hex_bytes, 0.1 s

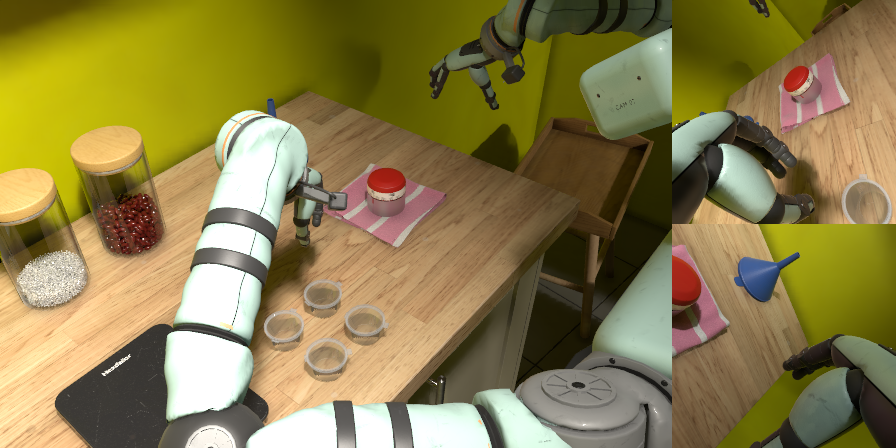R 184 513 927, 13 97 23, -87 0 49, 81, tips 12 -10 103, 18 87 105, 3 89 105. L -56 530 634, 0 100 0, -20 0 -98, 26, tips 12 -20 104, 18 -59 105, 3 -59 105. Camera 666, -3 64 77, 100 4 0

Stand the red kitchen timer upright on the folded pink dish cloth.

done
